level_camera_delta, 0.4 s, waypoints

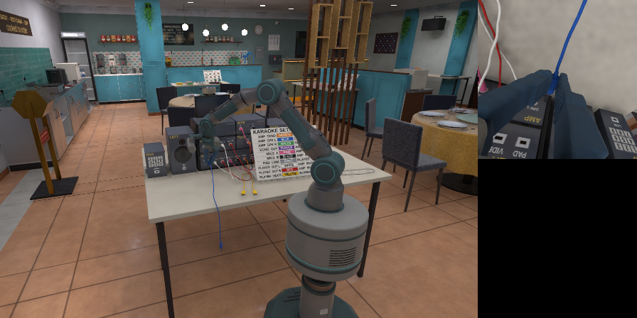R -177 589 1490, -9 97 24, -94 0 -35, 10. Base. Camera 1511, 0 36 93, 100 1 0

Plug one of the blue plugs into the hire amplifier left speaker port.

R497539550501500500490 B500500500
